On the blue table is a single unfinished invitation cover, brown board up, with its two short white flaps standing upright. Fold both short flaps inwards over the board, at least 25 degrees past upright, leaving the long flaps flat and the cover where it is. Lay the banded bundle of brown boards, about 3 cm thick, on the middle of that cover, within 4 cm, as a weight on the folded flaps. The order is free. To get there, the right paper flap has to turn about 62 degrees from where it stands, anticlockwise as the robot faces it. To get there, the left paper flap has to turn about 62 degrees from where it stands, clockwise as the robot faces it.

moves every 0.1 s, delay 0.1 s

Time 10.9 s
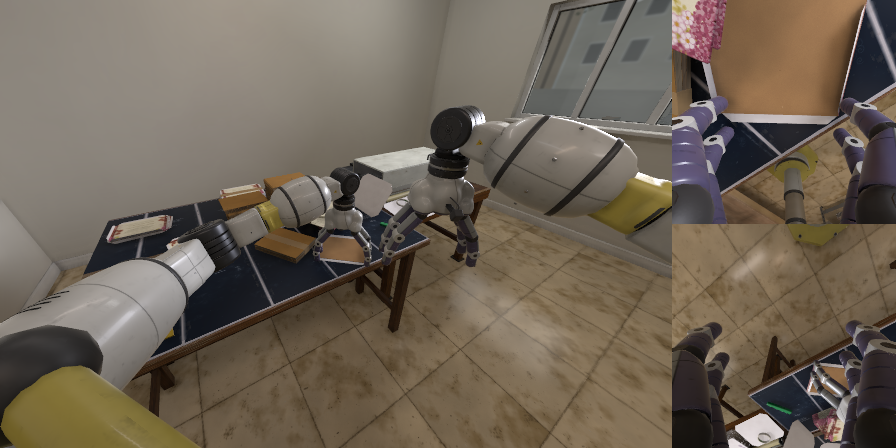C531 R565603385500600500400500503202t529383735i529616735m471616735r471384735e637550296 L507658449500600500599500484188t529607734i529394734m471394735r471606735e416593377

L501498499
L502495499
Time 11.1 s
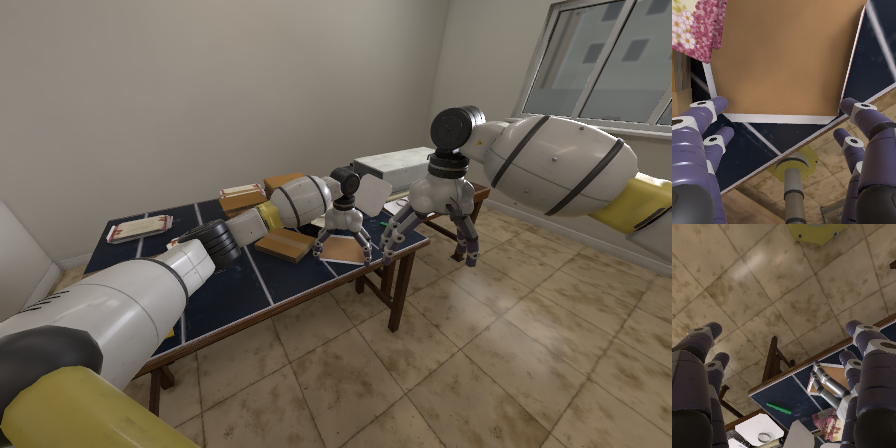C531 R565603385500600500400500503202t529383735i529616735m471616735r471384735e637550296 L507658449500600500599500484188t529607734i529394734m471394735r471606735e416592377

L503490500
L502487500500500499500
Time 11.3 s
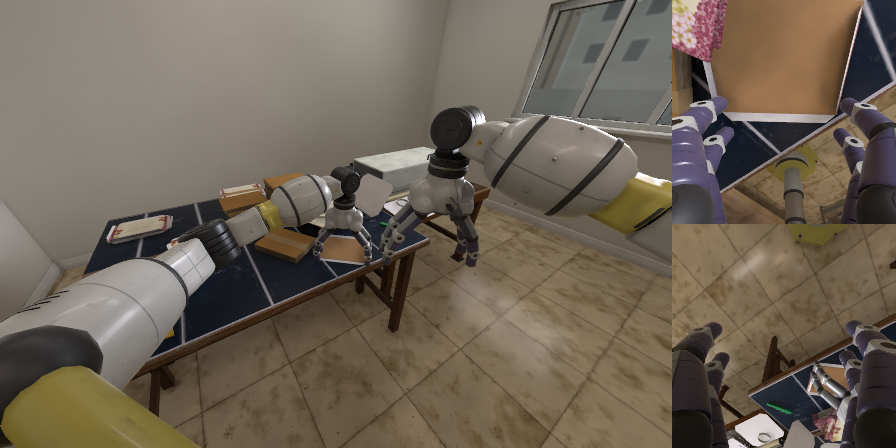C531 R565603385500600500400500503202t529383735i529616735m471616735r471384735e637550296 L508656449500600500599500484188t529607734i529394734m471394735r471606735e417592377

L496484501500500497500
L488484503499500495500
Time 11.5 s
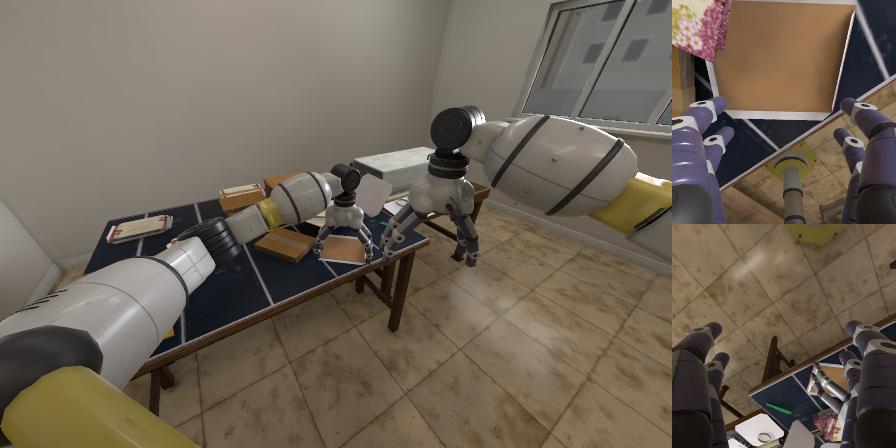C531 R565603385500600500400500503202t529383735i529616735m471616735r471384735e637550296 L508653449501600500599499484188t529607734i529394734m471394735r471606735e415590378

L478485504498501491500
L473489504498501489500
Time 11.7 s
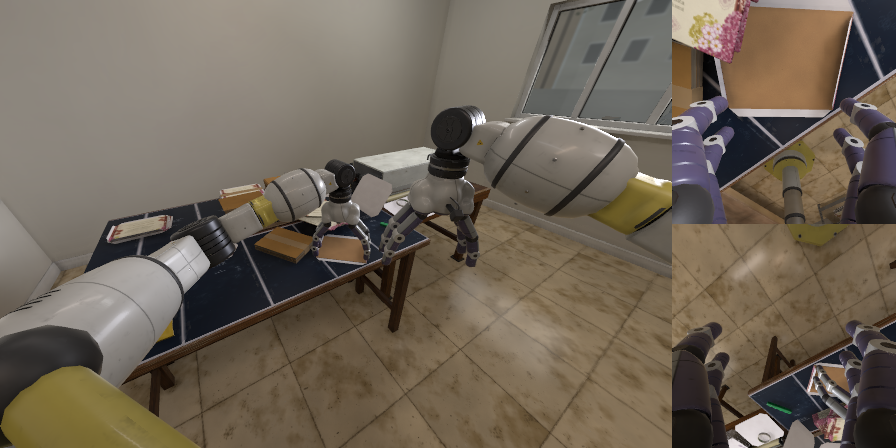C531 R565603385500600500400500503202t529383735i529616735m471616735r471384735e637550296 L504649450507600499598493484188t529607734i529394734m471394735r471607735e409591377

L475492504498500491500
L484495502498500493500
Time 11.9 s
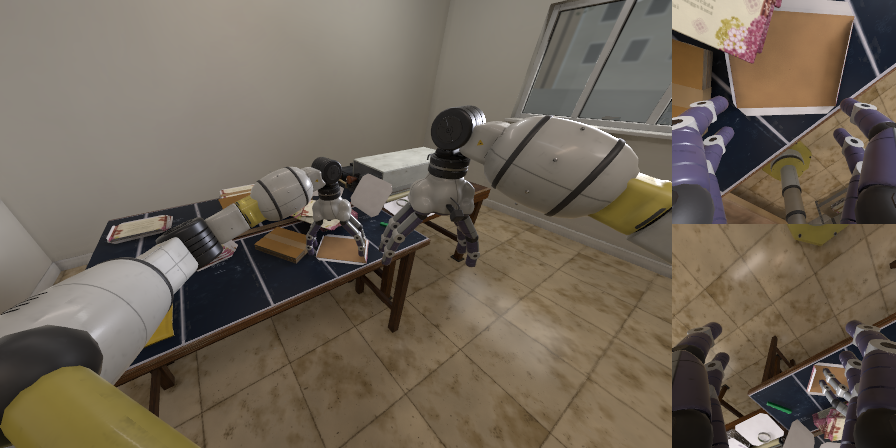C531 R565603385500600500400500503202t529383735i529616735m471616735r471384735e637550296 L499647451514599499598486483188t529607734i529394734m471393735r471607735e401592377

L494497500
hold
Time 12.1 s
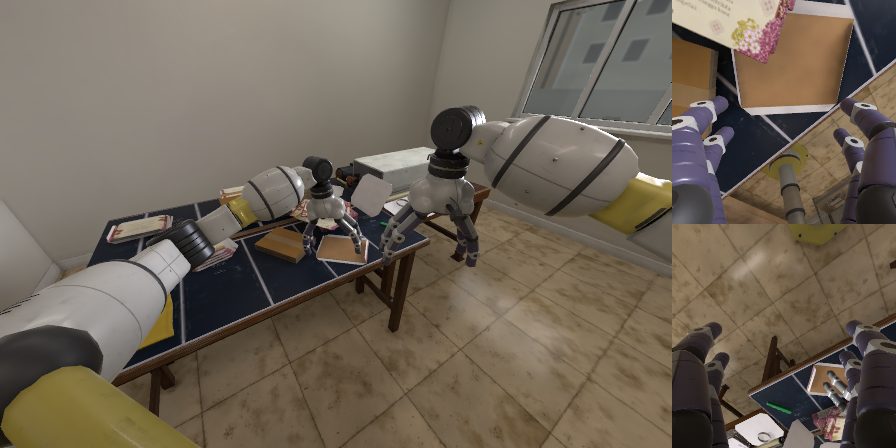C531 R565603385500600500400500503202t529383735i529616735m471616735r471384735e637550296 L497646451518598498597482483188t529607734i529394734m471393735r471607735e397593376

L500500500
hold
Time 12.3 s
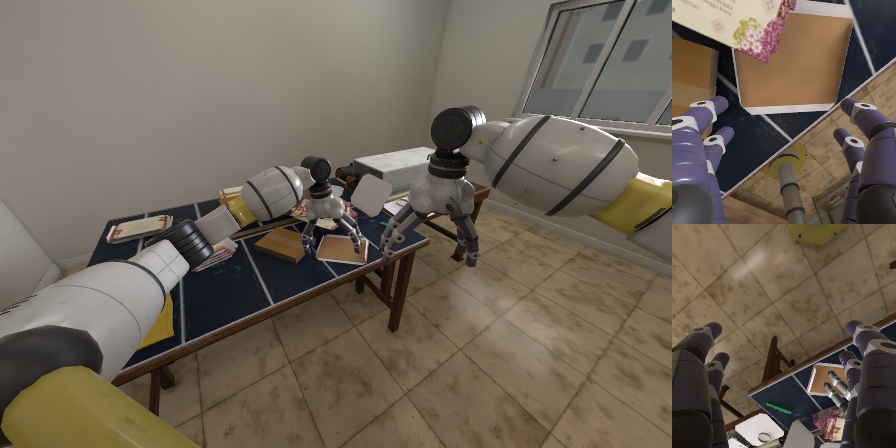C531 R565603385500600500400500503202t529383735i529616735m471616735r471384735e637550296 L497646451517598498597483484188t529607734i529394734m471393735r471607735e397593376

L500501500
L501505499
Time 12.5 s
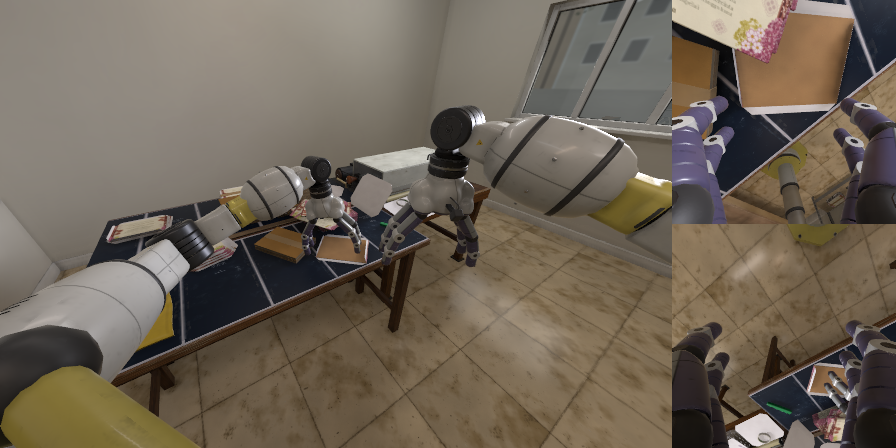C531 R565603385500600500400500503202t529383735i529616735m471616735r471384735e637550296 L497646451517598498597483484188t529607734i529394734m471393735r471607735e398592376

L503509499
L505511498
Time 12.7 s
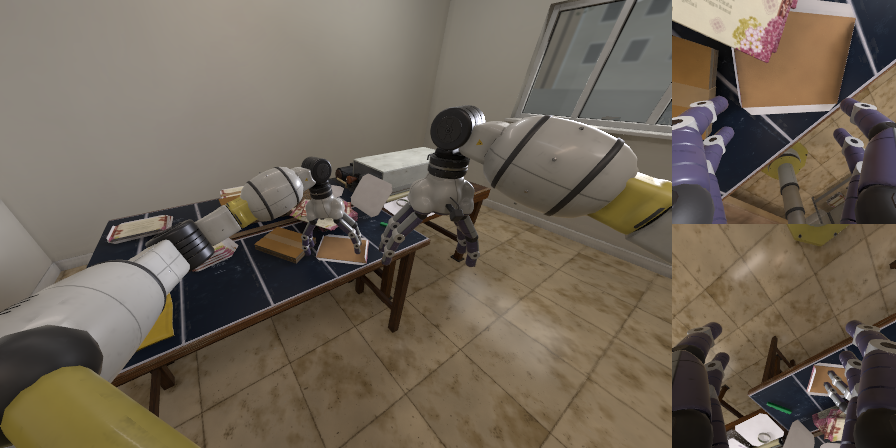C531 R565603385500600500400500503202t529383735i529616735m471616735r471384735e637550296 L497648450517599497597483484188t529607734i529394734m471393735r471607735e398593376

L508510497
L510507497500501500500
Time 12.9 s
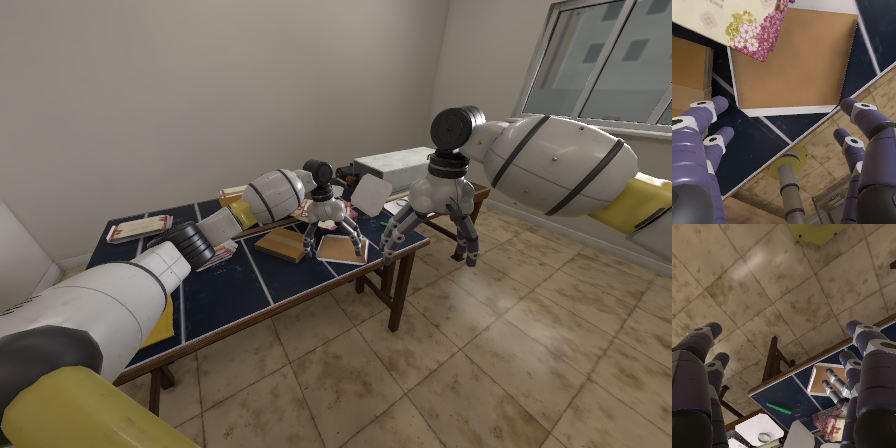C531 R565603385500600500400500503202t529383735i529616735m471616735r471384735e637550296 L499651450517599497597483484188t529607734i529394734m471393735r471607735e399594376

L511504498
L510504499
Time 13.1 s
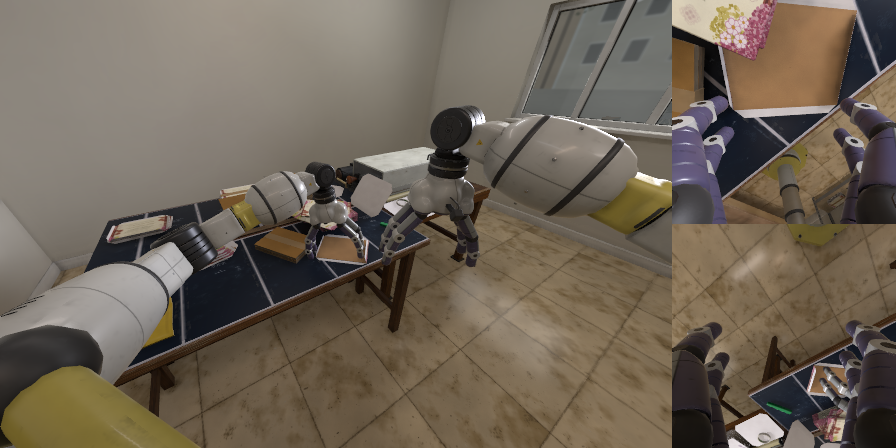C531 R565603385500600500400500503202t529383735i529616735m471616735r471384735e637550296 L501652449517599497597483483188t529607734i529393734m471393735r471607735e401595376

L509505499
L507504499
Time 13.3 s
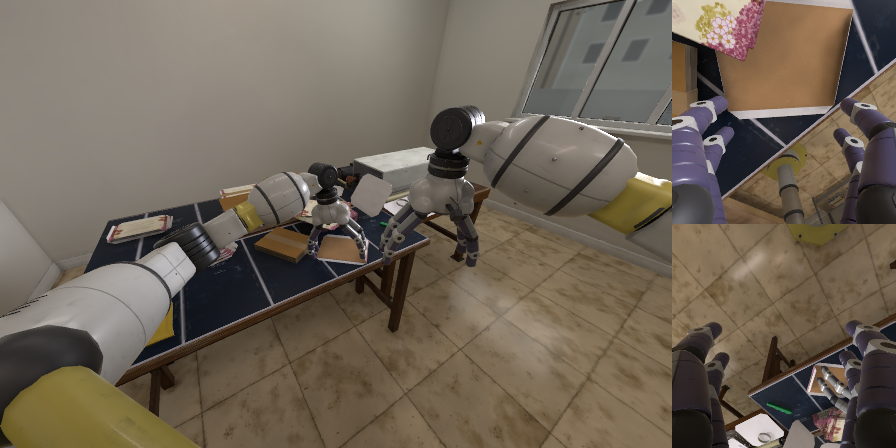C531 R565603385500600500400500503202t529383735i529616735m471616735r471384735e637550296 L503653449517599497597483483188t529607734i529393734m471393735r471607735e403595376

L505503499
hold
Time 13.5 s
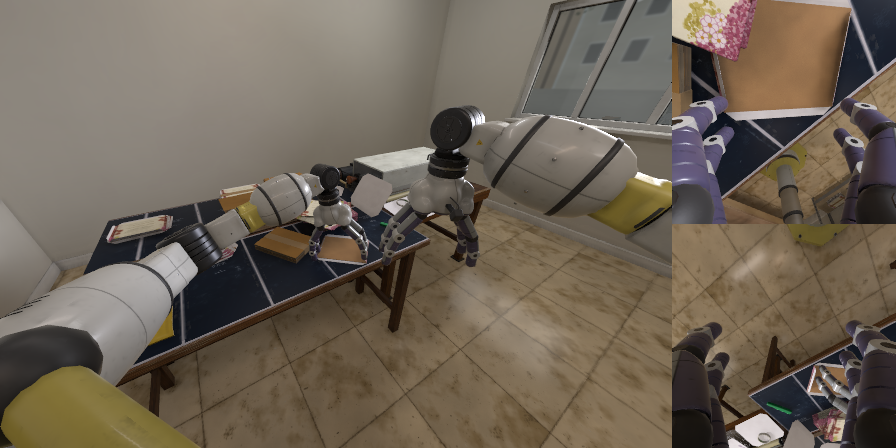C531 R565603385500600500400500503202t529383735i529616735m471616735r471384735e637550296 L504653449517599497597483483188t529607734i529393734m471393735r471607735e403595376

hold
hold
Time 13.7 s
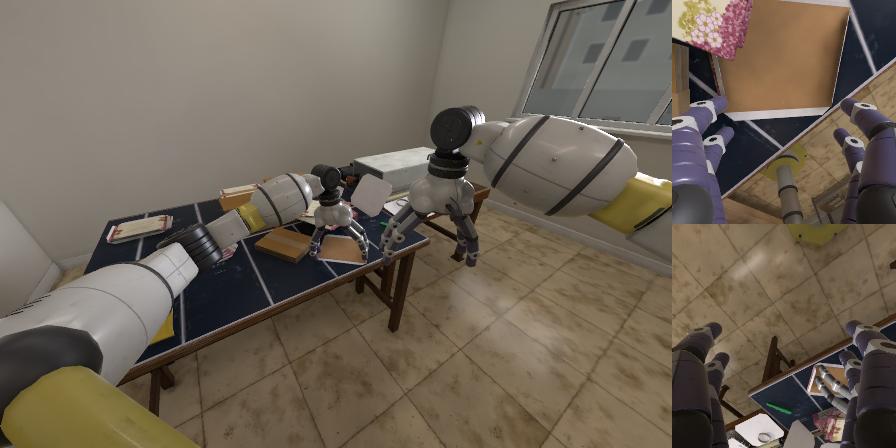C531 R565603385500600500400500503202t529383735i529616735m471616735r471384735e637550296 L505653449517599497597483483188t529607734i529393734m471393735r471607735e403595376

L500501500
Le501504499
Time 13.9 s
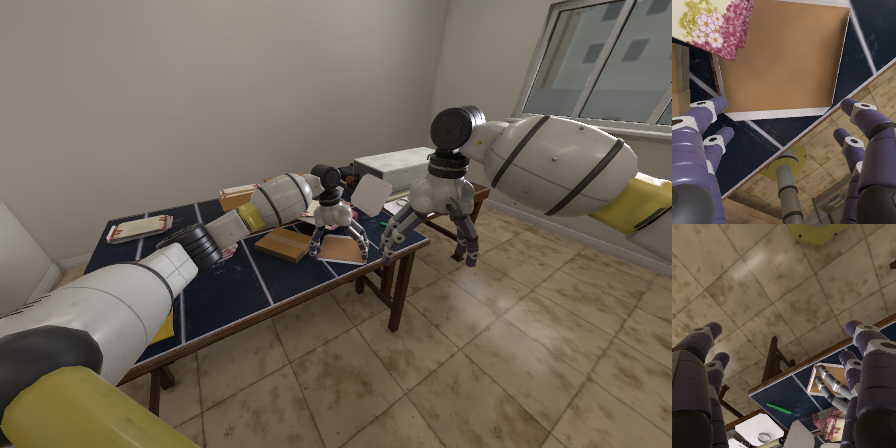C531 R565603385500600500400500503202t529383735i529616735m471616735r471384735e637550296 L505653449517599497597483483188t529607734i529393734m471393735r471607735e403595376

hold
L501500499
